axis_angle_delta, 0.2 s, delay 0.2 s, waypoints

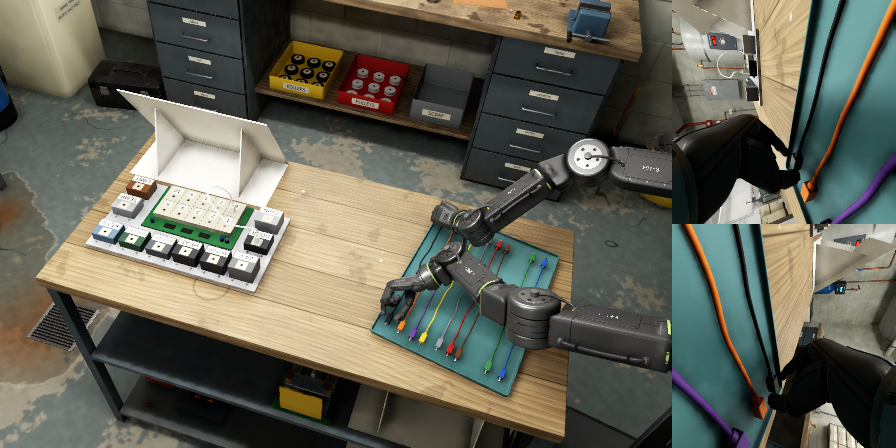R 648 -182 24, 1 -71 -71, 100 1 0, 11, tips 13 23 104, 13 56 105, 6 37 63, -8 33 56, -18 33 50. L 649 172 24, -2 71 -70, -100 -2 0, 11, tips 12 -22 104, 13 -56 105, 5 -36 63, -8 -34 56, -18 -33 50. Base. Camera 431 956 1214, 29 -60 -74, -88 -48 5

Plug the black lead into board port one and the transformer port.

right position: -0.1 0.0 -1.1; rotation: -0.13 -0.83 0.54 0.1; gripper: 1.1; thumb: 0.0 0.1 0.0; index: 0.0 0.0 0.0; middle: 0.0 0.0 0.0; ring: 0.0 0.1 0.0; little: 0.0 0.0 0.0
left position: 0.0 0.0 -1.1; rotation: -0.99 -0.13 -0.03 0.5; gripper: 1.1; thumb: 0.0 0.0 0.0; index: 0.0 0.0 0.0; middle: 0.0 0.0 0.0; ring: 0.0 0.0 0.0; little: 0.0 0.0 0.0
base: 0.1 -0.1 0.0
